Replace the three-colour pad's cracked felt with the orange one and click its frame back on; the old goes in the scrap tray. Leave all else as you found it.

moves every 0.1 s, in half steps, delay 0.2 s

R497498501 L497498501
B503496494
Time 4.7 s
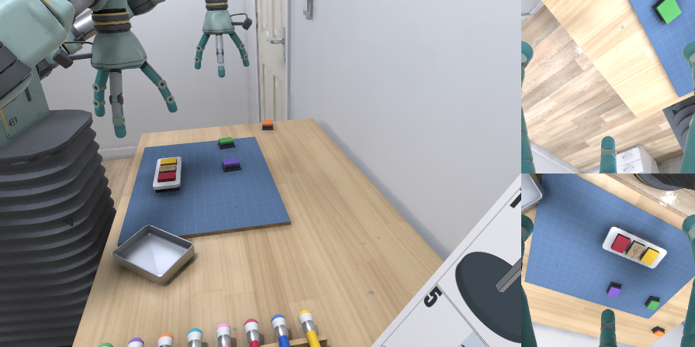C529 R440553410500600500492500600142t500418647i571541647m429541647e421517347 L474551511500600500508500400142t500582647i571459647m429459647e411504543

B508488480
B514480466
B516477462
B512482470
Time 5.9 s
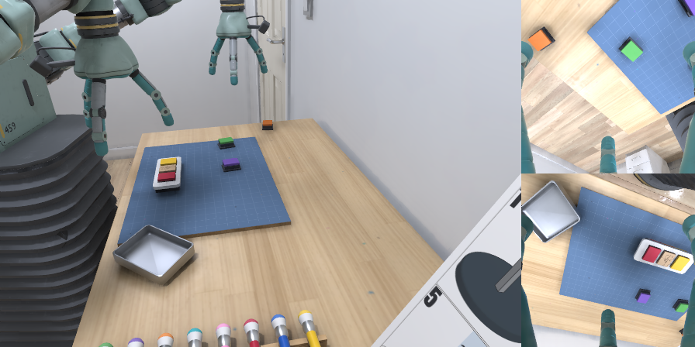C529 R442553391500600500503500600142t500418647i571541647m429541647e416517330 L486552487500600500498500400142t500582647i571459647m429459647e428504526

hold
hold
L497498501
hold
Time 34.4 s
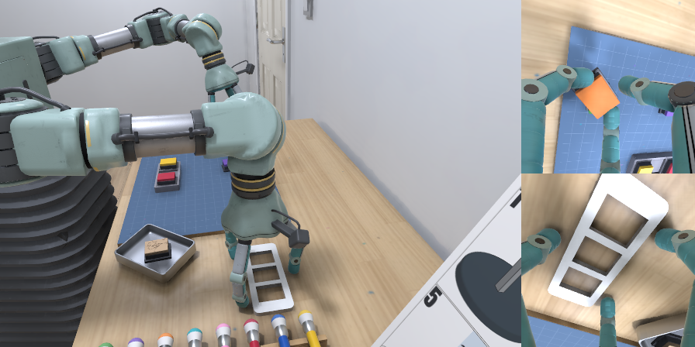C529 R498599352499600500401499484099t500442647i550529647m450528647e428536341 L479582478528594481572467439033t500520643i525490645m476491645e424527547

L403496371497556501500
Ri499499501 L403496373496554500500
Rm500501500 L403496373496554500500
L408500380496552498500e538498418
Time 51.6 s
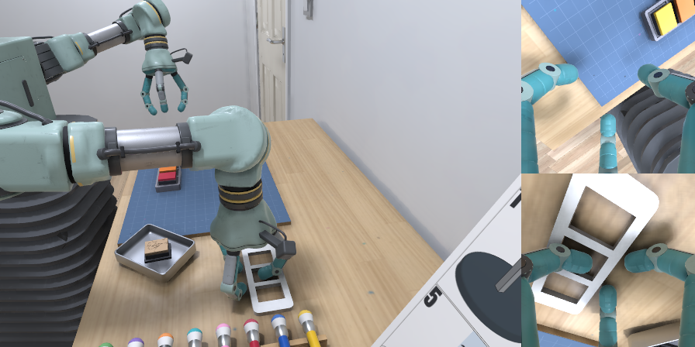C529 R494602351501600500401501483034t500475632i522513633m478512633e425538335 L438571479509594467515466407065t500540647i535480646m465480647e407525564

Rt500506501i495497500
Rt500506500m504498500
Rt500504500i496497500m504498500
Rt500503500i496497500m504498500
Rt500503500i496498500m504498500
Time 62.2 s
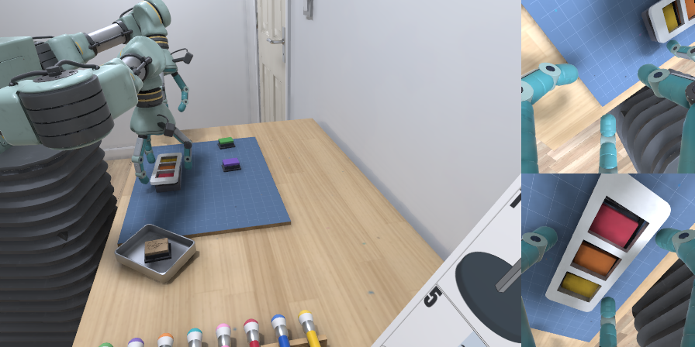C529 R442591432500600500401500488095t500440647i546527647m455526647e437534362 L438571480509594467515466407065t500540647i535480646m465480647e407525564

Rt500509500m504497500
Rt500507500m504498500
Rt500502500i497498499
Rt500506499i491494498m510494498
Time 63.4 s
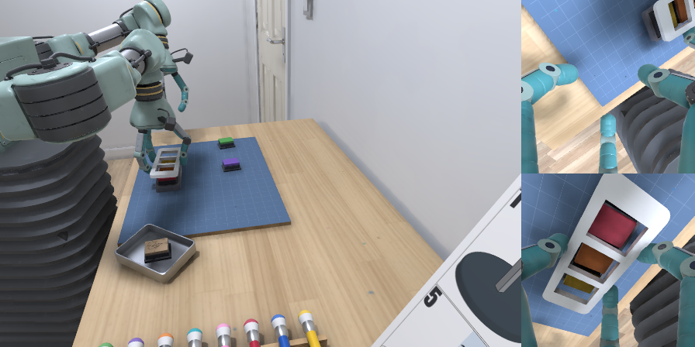C529 R444587431500600500401500485064t500451646i530521646m471519645e436531361 L438571480509594467515466407065t500540647i535480646m465480647e407525564

hold
R499496497i496487497m500491499
Ri497486497m499491499
hold
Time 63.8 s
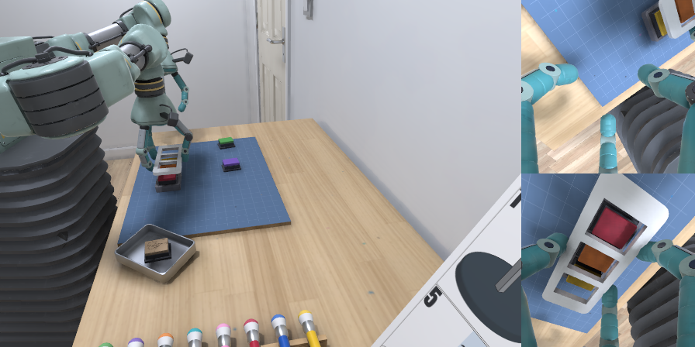C529 R444585430500600500401500483064t500450647i530520646m471518646e436530361 L438571480509594467515466407065t500540647i535480646m465480647e407525564

R497500501501500503500t500517497i496486497m500490498
R495504502499498506500i495486497m501490498
R492508508499498513500m500490498
R492512509497498516500
R492516509497498516500
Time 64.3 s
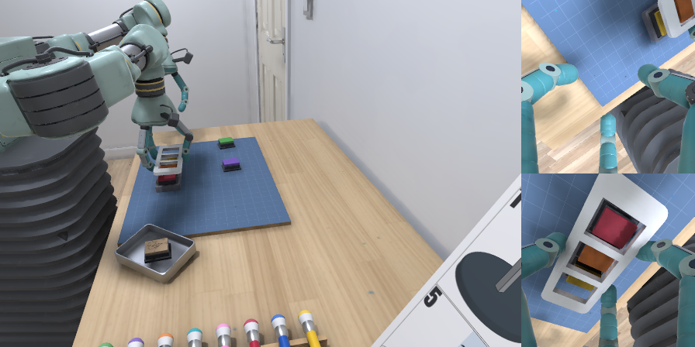C529 R444586431498600500402498483064t500449646i530519646m471517645e436530362 L438571480509594467515466407065t500540647i535480646m465480647e407525564

R492520508498498514500
R494520504
R496516500
R496512498
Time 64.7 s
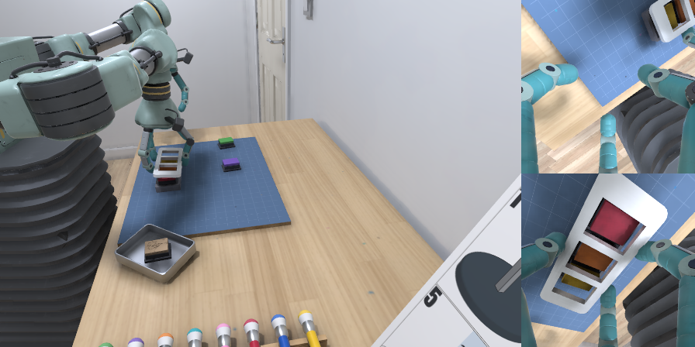C529 R443589432490599498402489482064t500449646i530519646m471517645e437533364 L438571480509594467515466407065t500540647i535480646m465480647e407525564

hold
R496502498
R494498498
R493500497502500496500
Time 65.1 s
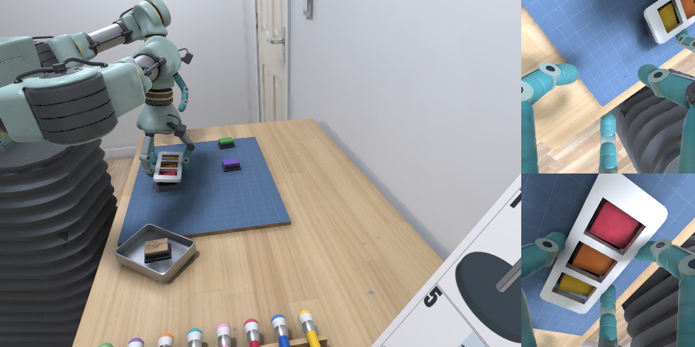C529 R443591433488599498402488482064t500449646i530519646m471517645e437534365 L438571480509594467515466407065t500540647i535480646m465480647e407525564

R493502497502500490500
R493504497503500484500
R494504498502500479500
R496504498504500482500
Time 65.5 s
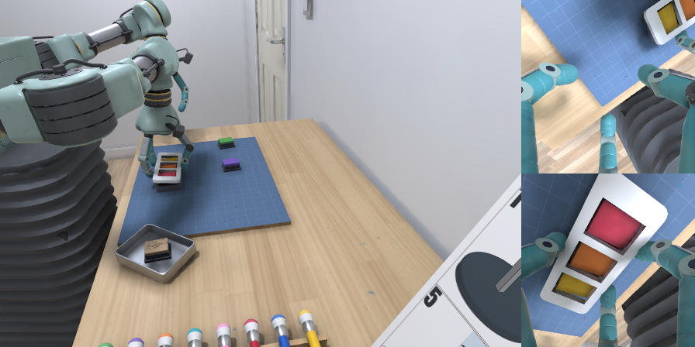C529 R442592432491600499402491482064t500449646i530518646m471517645e437534364 L438571480509594467515466407065t500540647i535480646m465480647e407525564

hold
hold
R498502499
hold
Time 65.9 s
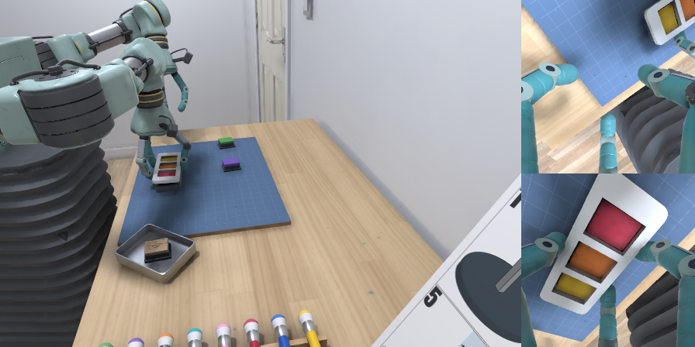C529 R442592432500600500402500482064t500449646i530518646m471517645e437534362 L438571480509594467515466407065t500540647i535480646m465480647e407525564

hold
R499488497
R501474494
R506464485499498497500
R510462478500498496500
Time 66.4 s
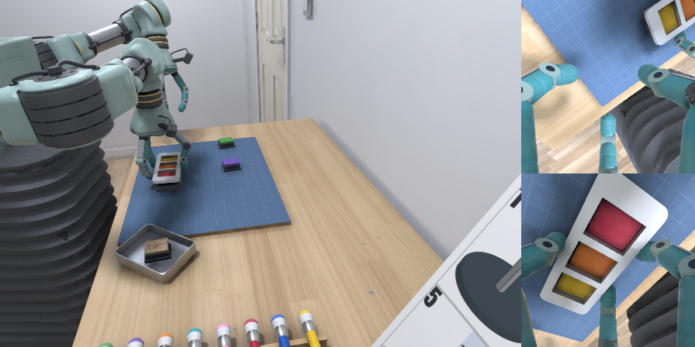C529 R442591432500600500402500482064t500449646i530518646m471517645e437533362 L438571480509594467515466407065t500540647i535480646m465480647e407525564

R507470479 L496496498
R504482486
R501492494501500498500
hold
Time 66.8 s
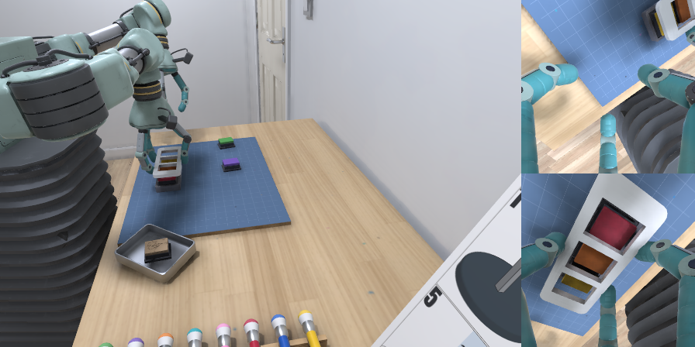C529 R443586430502600500402502481064t500449646i530518646m471517645e435530360 L438571480509594467515466407065t500540647i535480646m465480647e407525564

hold
hold
R497500503500500504500
R495502507498500510500m499491499
R493508512497500516500
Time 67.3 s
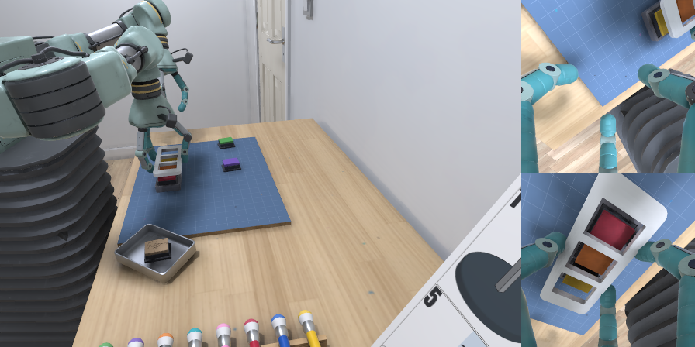C529 R444586430502600500402502481064t500449646i530518646m471517645e435530360 L438571480509594467515466407065t500540647i535480646m465480647e407525564

R491512516496500520500
R493516512497500516500
R494520508497500512500
R495518502
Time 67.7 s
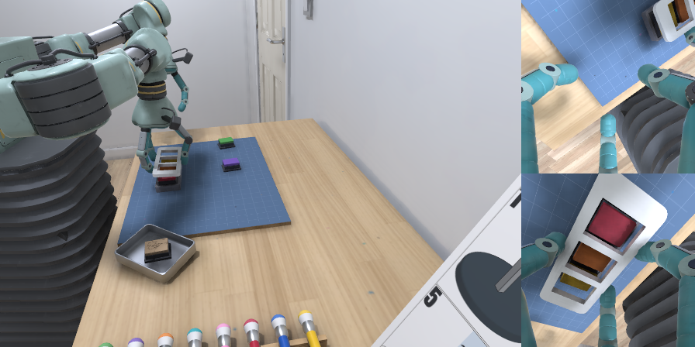C529 R443588432493600498402493481064t500449646i530518646m470517645e437531363 L438571480509594467515466407065t500540647i535480646m465480647e407525564

R496514500
hold
hold
R496500498
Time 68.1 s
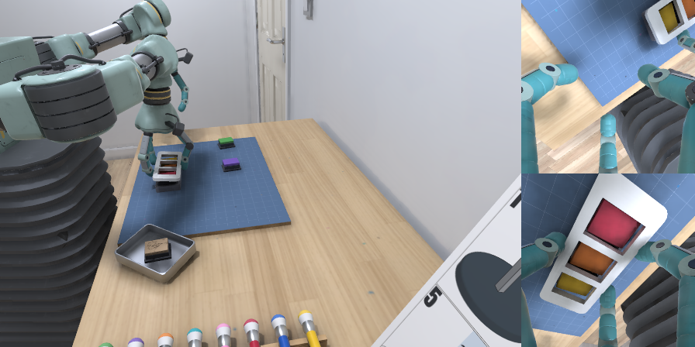C529 R442591432490599497402490481064t500449646i530518646m470517645e437533365 L438571480509594467515466407065t500540647i535480646m465480647e407525564

R494500498
R493502497502500494500
R493504497503500488500
R493504497504500482500
R494504498504500480500
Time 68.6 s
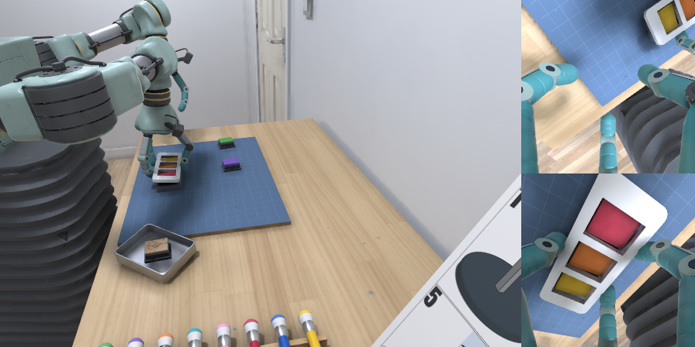C529 R442591432491600498402491481064t500449646i530518646m470517645e437534364 L438571480509594467515466407065t500540647i535480646m465480647e407525564

R496502498503500484500
hold
R498500499
hold
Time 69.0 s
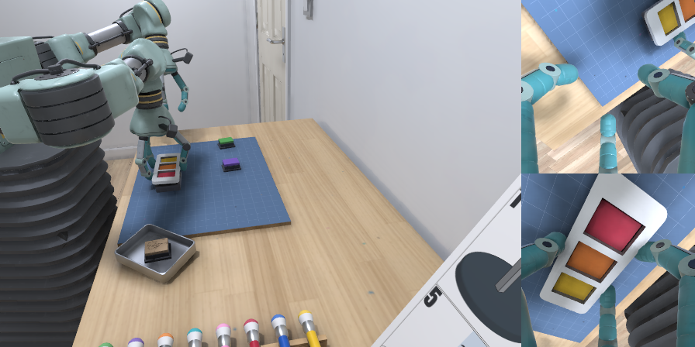C529 R441592432501600500402501481064t500449646i530518646m470517645e437534363 L438571480509594467515466407065t500540647i535480646m465480647e407525564

R496498498
hold
R496498498
R498506499
R499514497502498501500
R501518498
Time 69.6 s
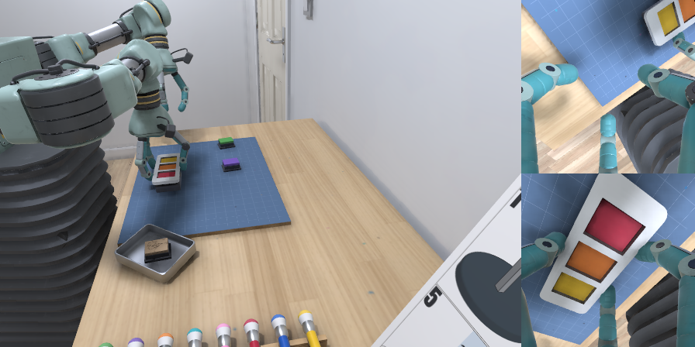C529 R441593432502600500402502481064t500449646i530518646m470517645e437534363 L438571480509594467515466407065t500540647i535480646m465480647e407525564

R499516497
R499510497500500500500
hold
R498500499
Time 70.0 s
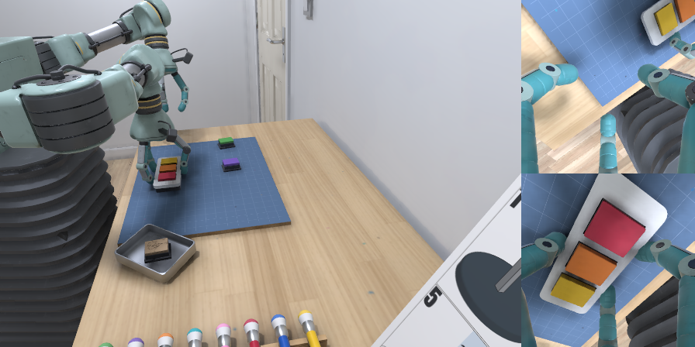C529 R442595432501600500402502480064t500449646i530518646m470517645e437536362 L438571480509594467515466407065t500540647i535480646m465480647e407525564

R498496499
R498492499
R499488497
hold
hold
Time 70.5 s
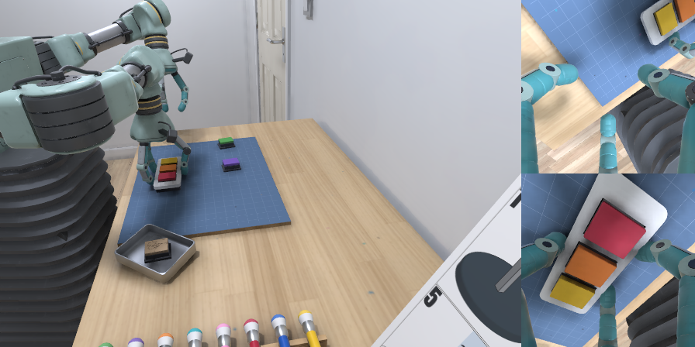C529 R442595432501600500402501480064t500449646i530518646m470517645e437536362 L438571480509594467515466407065t500540647i535480646m465480647e407525564

R496494498
hold
hold
hold
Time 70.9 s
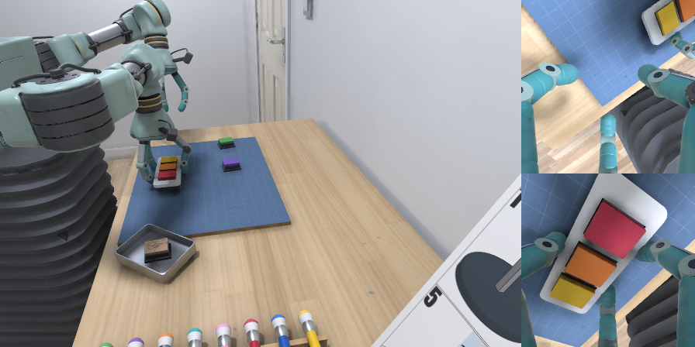C529 R442594432501600500402501480064t500449646i530518646m470517645e437535362 L438571480509594467515466407065t500540647i535480646m465480647e407525564

hold
R498498499
R499502497
R499504497
R499504497t500514498i497491498m501496499
Rt500505500i499497500m500498500
R496500498t500499500i501500500m499500500
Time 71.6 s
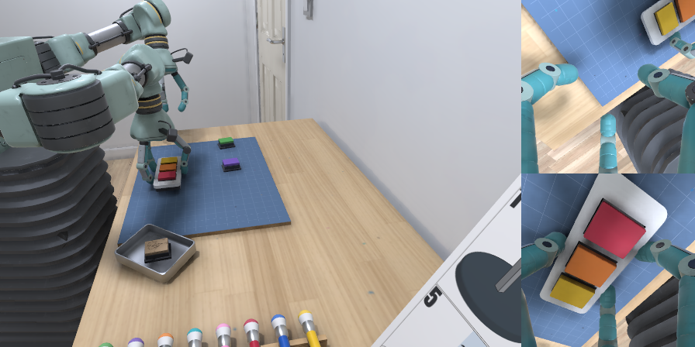C529 R442595432501600500402501480064t500449646i530518646m470517645e437536362 L438571480509594467515466407065t500540647i535480646m465480647e407525564

Rt500498500i502501500m498500500
Rt500497500i503501500m496501500
Rt500496500i504502500m495502500
Rt500488500i518509500m482510501
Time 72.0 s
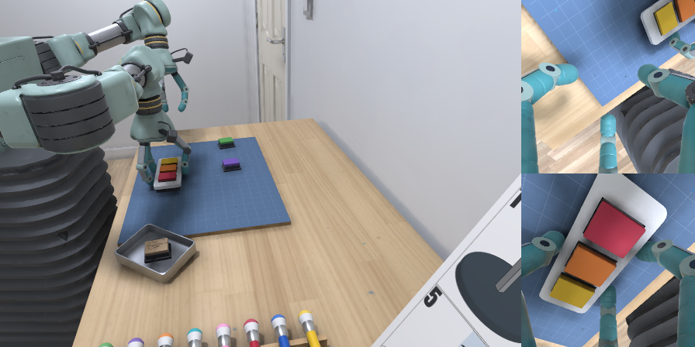C529 R442595432501600500402501480069t500446646i531520646m469518645e437536362 L438571480509594467515466407065t500540647i535480646m465480647e407525564

Rt500492500
Rt500497500i513506500
Rt500504500
R498494499t500506500m498502500
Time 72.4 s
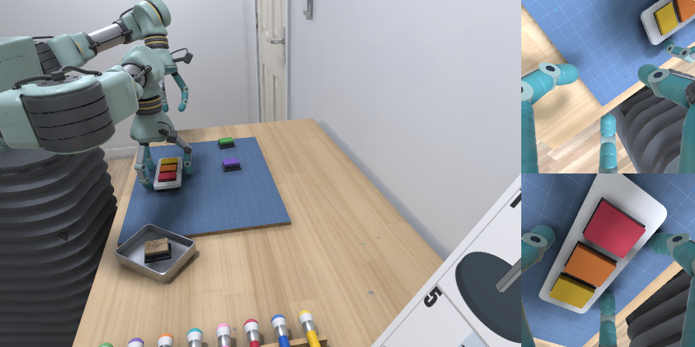C529 R442595432501600500402501480099t500437646i547528646m453527647e437536362 L438571480509594467515466407065t500540647i535480646m465480647e407525564

R499478497m499501500
R500456496
R500428485
R501408472
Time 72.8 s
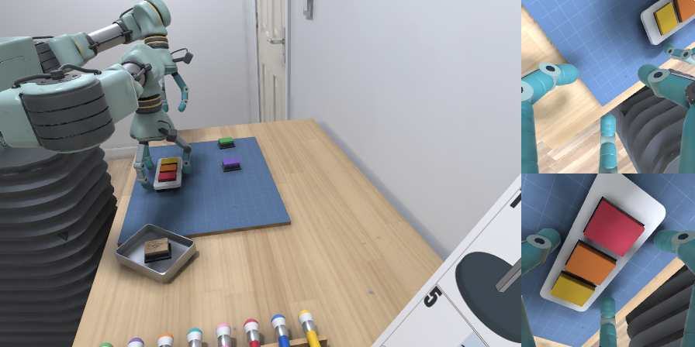C529 R442593432501600500402501480098t500443646i549528646m451528647e437534362 L438571480509594467515466407065t500540647i535480646m465480647e407525564

R504402456
R507406444
R506422446
R504442456
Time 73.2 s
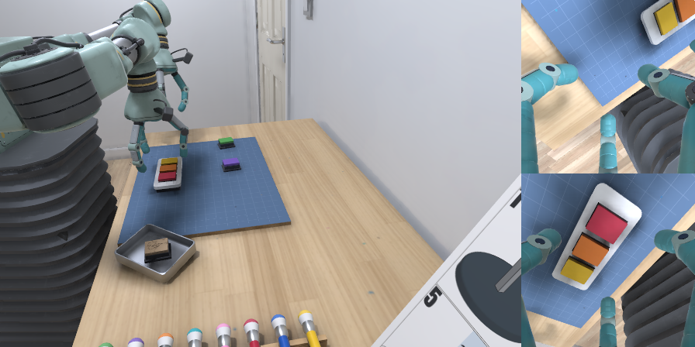C529 R443579427502600500402502480098t500443646i549528646m451528647e434524357 L438571480509594467515466407065t500540647i535480646m465480647e407525564

R501464472
hold
hold
R499496497
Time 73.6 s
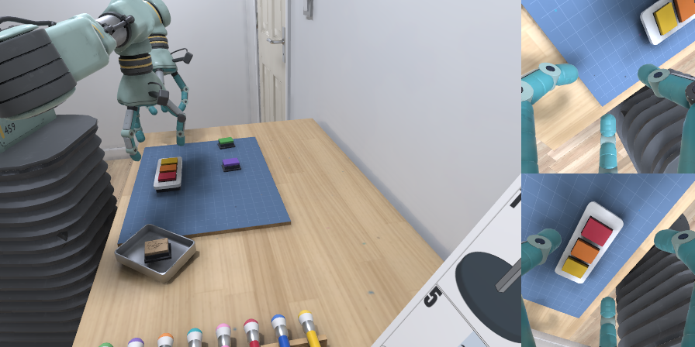C529 R443572421501600500402501480098t500443646i549528646m451528647e431519352 L438571480509594467515466407065t500540647i535480646m465480647e407525564

hold
hold
hold
hold
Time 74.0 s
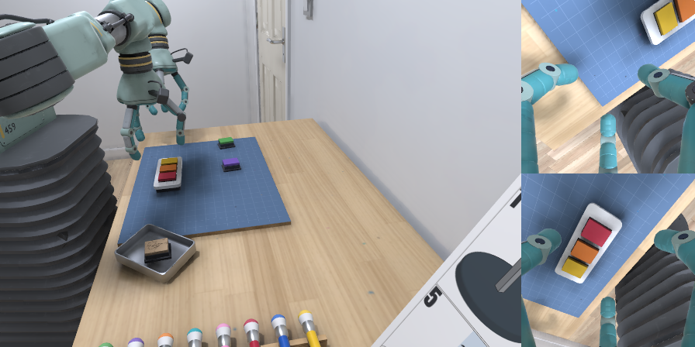C529 R443572421501600500402501480098t500443646i549528646m451528647e431519352 L438571480509594467515466407065t500540647i535480646m465480647e407525564

hold
hold
hold
hold
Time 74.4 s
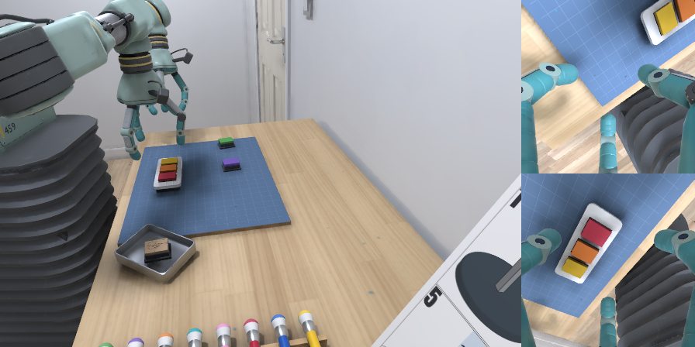C529 R444572421501600500402501480098t500443646i549528646m451528647e431519352 L438571480509594467515466407065t500540647i535480646m465480647e407525564

done
